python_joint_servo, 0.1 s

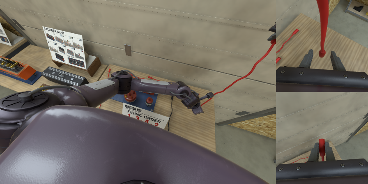R joints 140 50 -117 103 -77 -9 -24, 605 -307 1428, 67 -22 -71, -31 -95 0, 16. L joints 54 -3 -85 71 -34 -33 71, 467 -259 1030, 32 -55 -77, -87 -50 0, 47. Torso joints 945. Base. Camera 117 21 1638, 44 18 -88, 38 -93 0
right.servo_j([2.439, 0.872, -2.049, 1.799, -1.347, -0.159, -0.423])
right.gripper.move(0.016)
left.servo_j([0.941, -0.053, -1.485, 1.241, -0.601, -0.575, 1.247])
left.gripper.move(0.047)
torso.move(0.945)
base.move(0.000, 0.000, 0.000)

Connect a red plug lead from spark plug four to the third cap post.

right.servo_j([2.440, 0.871, -2.048, 1.799, -1.348, -0.157, -0.421])
right.gripper.move(0.001)
left.servo_j([0.943, -0.073, -1.485, 1.209, -0.595, -0.566, 1.238])
